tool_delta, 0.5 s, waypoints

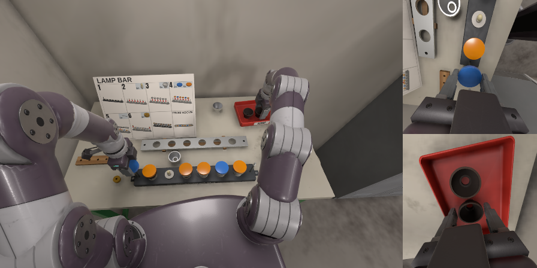R 309 704 615, 2 100 6, -13 -6 99, 64. L -261 610 267, 0 100 0, 5 0 -100, 52. Base. Camera 744, 0 83 56, 100 0 0

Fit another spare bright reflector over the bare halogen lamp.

R504503474 L500500500500500500490 B500500500
